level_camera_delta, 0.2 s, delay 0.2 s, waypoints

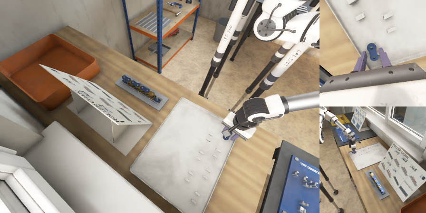R 315 649 238, 0 100 -1, -72 1 69, 36. Base. Camera 1473, 0 86 51, 100 0 0

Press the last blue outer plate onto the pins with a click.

R500500500501501500467 B500500500
